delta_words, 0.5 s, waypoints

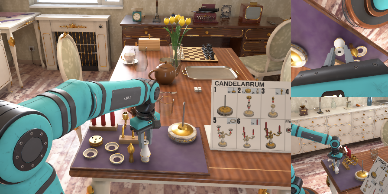R 1 633 838, 0 100 0, -76 0 -65, 27. Camera 730, 0 46 89, 100 0 0

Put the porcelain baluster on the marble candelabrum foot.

R right 10 up 80 away 10 ccw 2 close 27
